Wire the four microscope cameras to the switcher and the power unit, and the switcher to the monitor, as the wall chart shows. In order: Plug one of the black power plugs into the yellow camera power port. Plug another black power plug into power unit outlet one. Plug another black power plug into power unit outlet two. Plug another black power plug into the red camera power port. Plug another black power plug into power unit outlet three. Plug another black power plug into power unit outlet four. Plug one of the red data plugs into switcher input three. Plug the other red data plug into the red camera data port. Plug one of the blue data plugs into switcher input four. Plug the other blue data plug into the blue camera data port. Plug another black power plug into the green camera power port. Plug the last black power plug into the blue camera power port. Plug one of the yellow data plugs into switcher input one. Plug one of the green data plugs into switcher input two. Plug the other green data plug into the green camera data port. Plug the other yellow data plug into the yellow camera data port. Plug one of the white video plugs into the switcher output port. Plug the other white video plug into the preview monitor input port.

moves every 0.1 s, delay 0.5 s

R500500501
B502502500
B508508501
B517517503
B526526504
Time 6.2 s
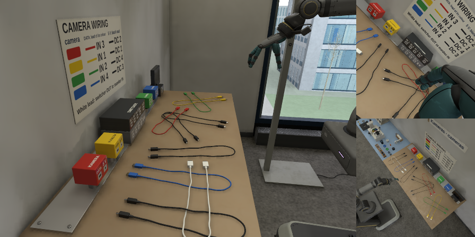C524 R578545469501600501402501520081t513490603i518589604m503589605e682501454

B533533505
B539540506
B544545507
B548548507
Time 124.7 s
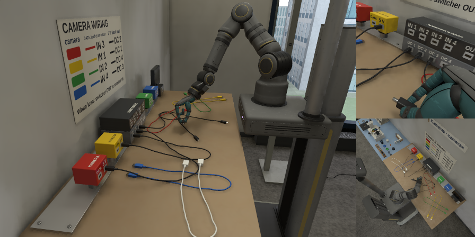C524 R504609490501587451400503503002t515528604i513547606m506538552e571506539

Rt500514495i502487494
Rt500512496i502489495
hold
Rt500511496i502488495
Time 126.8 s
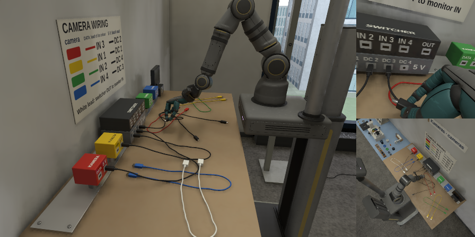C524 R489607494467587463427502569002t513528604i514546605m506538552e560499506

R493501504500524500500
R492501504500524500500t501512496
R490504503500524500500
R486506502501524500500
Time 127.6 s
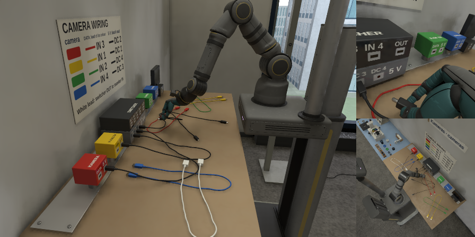C524 R484608497453587484469502595002t514528604i514547605m506538552e555503497

R477512500500519500500t501516494i502484493
R477510501500515500500t502518493i503481491
R479508502t502521492i504479490
R483505502t503523490i505477488
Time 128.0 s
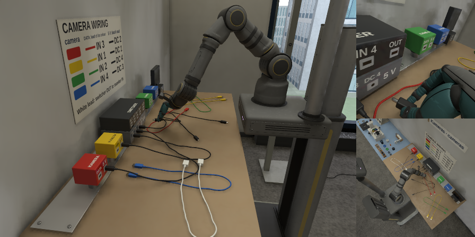C524 R478611498452587496494501600002t514528604i514547605m506538552e549510494

R489502502t503526489i505475487
Rt502519493i503482492
Rt501512496i502489495
hold
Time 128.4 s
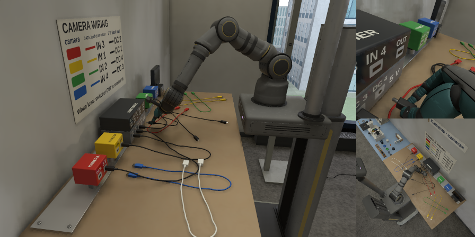C524 R472614498452587505512501599002t514528604i514546605m506538552e543520492

hold
R499499501502501499500t501511496i502487495
R499499501503501498500
R499499502504501496500
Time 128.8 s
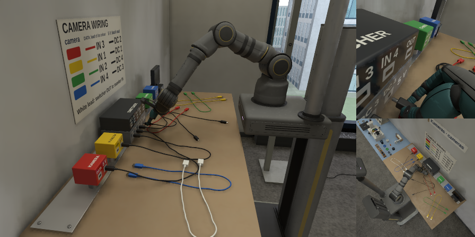C524 R469615498452587506513501599002t514528604i514547605m506538552e542522492

R499500502505501496500
R498499502504501497500
R498500502503501498500
R497500502
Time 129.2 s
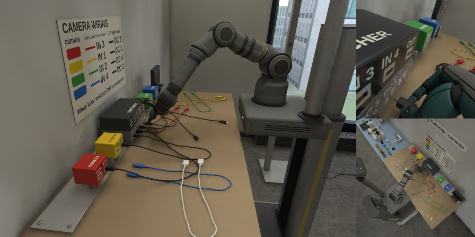C524 R469615498452587506513500599002t514528604i513547605m506538552e541522492

R497500502
R497499501
R496499501
R496499501
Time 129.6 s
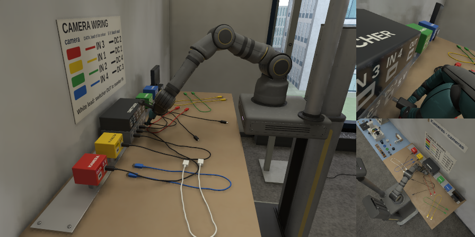C524 R468615499456589511514495599002t514528604i513547605m506538552e540525491

R496500501
R495500501500501500500
R495500501
R494500500500502500500t502515495i503485494
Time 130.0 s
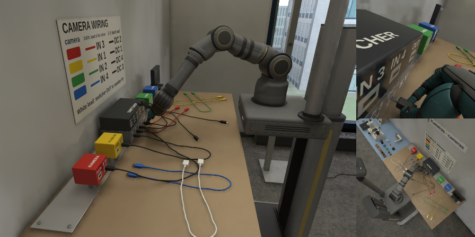C524 R467615499456589512515494599002t514528604i513547605m506538552e540525491

R494500500500503500500t502517494i503483493
R493500500t503519493i503480491
R492501500500502500500t504521491i503477488
R491501499t505522490i503474486
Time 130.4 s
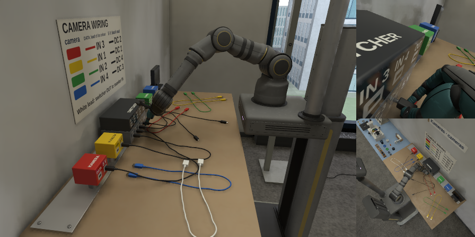C524 R466615499456589512515494599002t513528604i513547605m506538552e540527491

R491501500t506523489i504473485
R490500501i506474486
R491500501
R492500501
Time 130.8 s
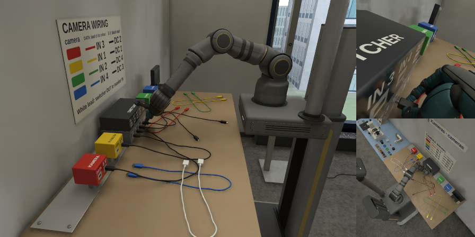C524 R465615499457589514518494598001t512530604i515548606m506538552e539529491

R493500501500500501500
hold
hold
Rt508523490
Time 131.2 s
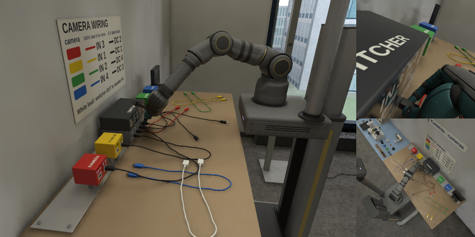C524 R464615499457589514519494598000t512530603i513548605m506538552e538530491

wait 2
R496501501500497500500
R498500501500495500500
R500500501500494500500
R501500501500493501500
R501500502500493501500
R502499502499494500500
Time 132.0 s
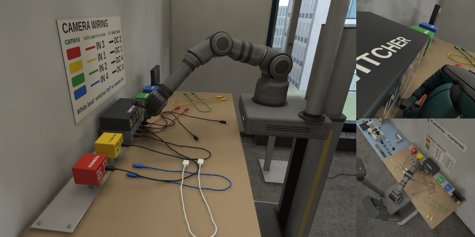C524 R464615499457589514519493598000t511530603i513548605m506538552e538530490

R502499502499495500500
R502499502500496500500
R502499501500497500500t506521491i505477489
Rt505514496i503485494
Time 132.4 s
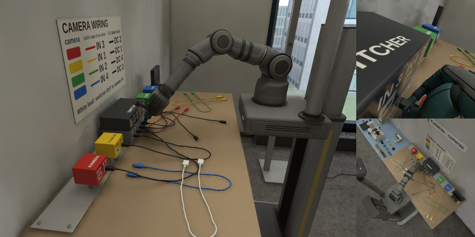C524 R464615499456589512514493599001t513530603i513548605m506538552e539528491

Rt503512496i502487495
Rt503515495i503484493
Rt502511496i501487495
Rt503514496i502485494
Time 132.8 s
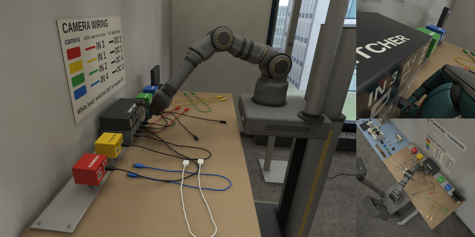C524 R464615500455589509508494599001t515529604i513547605m506538552e540525492

Rt501509498i500489496
Rt501503499i501497499
Rt500500499i501501500
Rt500499500i501501500
Rt500498500i500502500
